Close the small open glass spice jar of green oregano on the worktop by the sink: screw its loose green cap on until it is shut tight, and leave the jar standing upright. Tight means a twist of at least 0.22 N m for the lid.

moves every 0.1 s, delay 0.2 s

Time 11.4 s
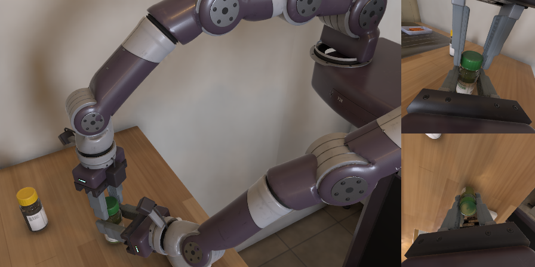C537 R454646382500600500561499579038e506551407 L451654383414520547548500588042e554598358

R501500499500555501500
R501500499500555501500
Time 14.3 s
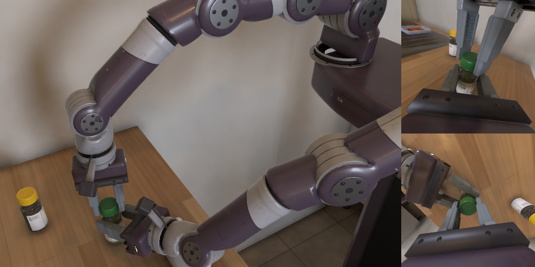C537 R454647382501600500403501476038e506551407 L451654383415521548549500587043e554598358

hold
R501496500 L506498497500499500500
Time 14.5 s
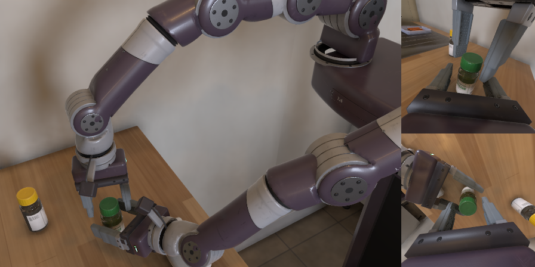C537 R454647382501600500403501476063e506551407 L451654383415521548549500587070e554598358

R501488500501501501500 L516496491499498499500
R503479501 L526492484498499497500
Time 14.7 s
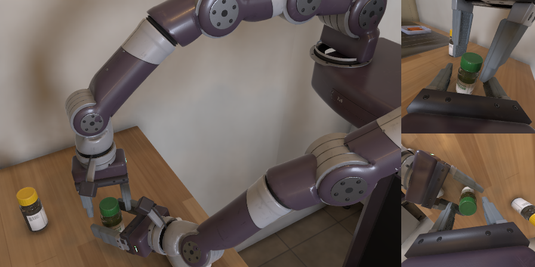C537 R454647382501600500403501476063e506551407 L451654383415521548549500587070e553596358

R509470504 L537487478497500494500
R516467506 L538485479496500494500
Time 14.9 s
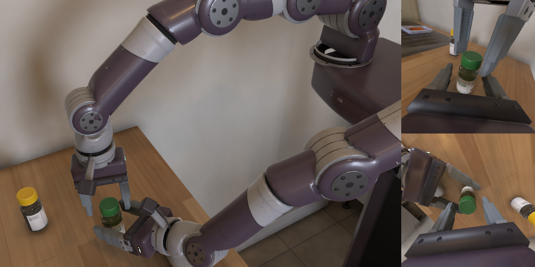C537 R453644382500600501403500477063e507547408 L455653381414522546547500588070e552587356

R522469508 L527488487497500496500
R521476508 L514494494
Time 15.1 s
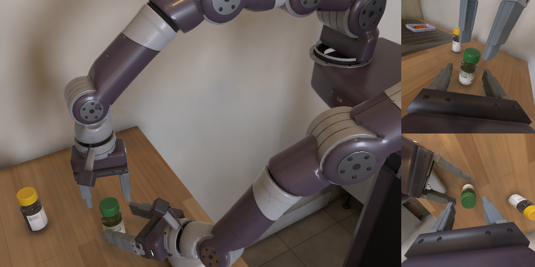C537 R455637383500600500403500477063e509539409 L463650376415528545547500588070e553575353

R514486506500500499500 L505497498e515506499
R507493503
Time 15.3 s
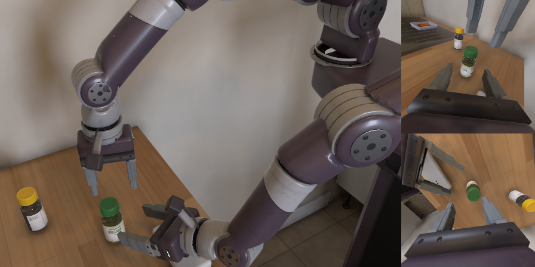C537 R460631385499600500403499477063e512531410 L468648374416530544546500589070e553572352

hold
hold
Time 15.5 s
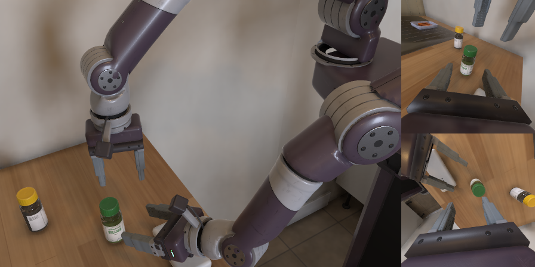C537 R462629386500600500403500477063e512529410 L468648374416530545547500588070e557574352

R502499500
hold
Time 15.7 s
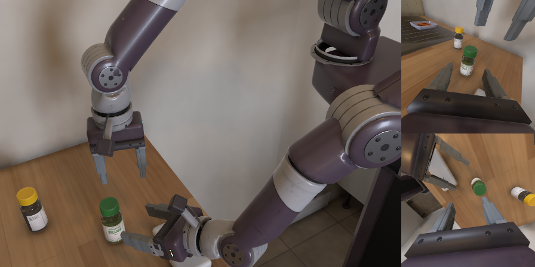C537 R462629386500600500403500477063e512529410 L468648374416530545547500588070e557574352

L502499500
hold
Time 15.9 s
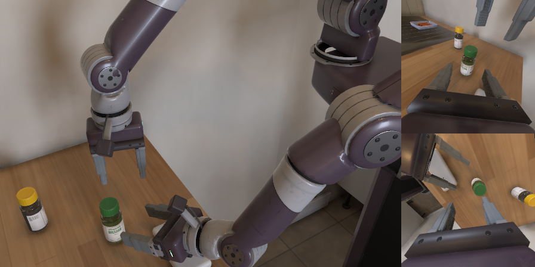C537 R462629386500600500403500477063e513529410 L468648374416530545547500588070e557574352

hold
hold
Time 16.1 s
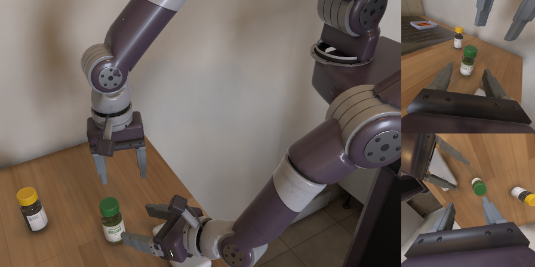C537 R463629386500600500403500477063e512529410 L468648374416530545547500588070e557574352

hold
hold
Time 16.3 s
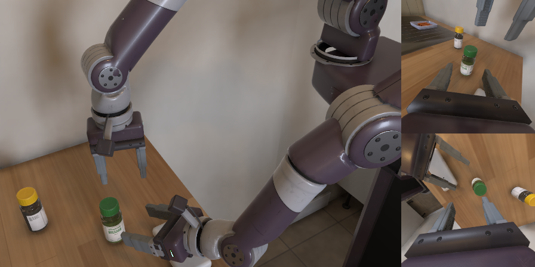C537 R463629386500600500403500477063e512529410 L468648374416530545547500588070e557574352

hold
hold
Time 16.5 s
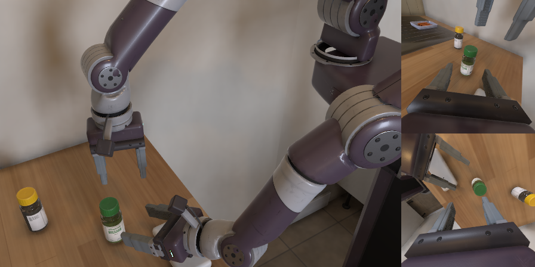C537 R463629386500600500403500477063e512529410 L468648374416530545547500588070e557574352

done
